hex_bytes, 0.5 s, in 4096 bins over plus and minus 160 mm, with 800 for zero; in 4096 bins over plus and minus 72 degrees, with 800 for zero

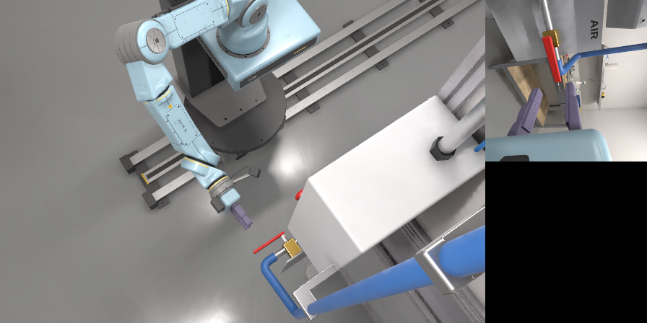R 11 1279 264, 61 6 -79, 8 -100 -2, 38. Camera 2297, 0 95 31, 100 0 0

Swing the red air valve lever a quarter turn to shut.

7D97B0B317B27AA84C777
